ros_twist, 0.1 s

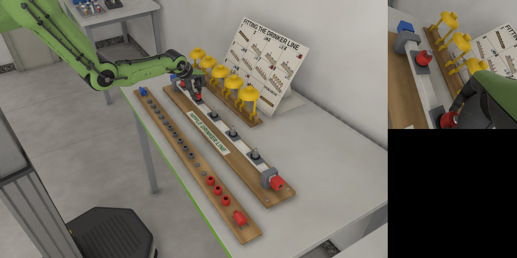R 588 -90 102, 8 -18 -98, 91 42 0, 12, tips 15 27 124, 15 65 125, 7 44 67, -10 40 59. Base. Camera -48 -939 786, 45 63 -63, 78 -62 -7

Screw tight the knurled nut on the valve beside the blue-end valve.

twist: {linear: {x: 0.000, y: 0.000, z: 0.000}, angular: {x: 0.34, y: 0.16, z: -0.48}}
gripper: {position: 0.000}
thumb: {thumb_x: 0.000, thumb_y: 0.000, thumb_z: 0.000}
index: {index_x: 0.000, index_y: 0.000, index_z: 0.000}
middle: {middle_x: 0.001, middle_y: 0.011, middle_z: -0.009}
ring: {ring_x: 0.000, ring_y: 0.000, ring_z: 0.000}
cmd_vel: {linear: {x: 0.000, y: 0.000}, angular: {z: 0.00}}
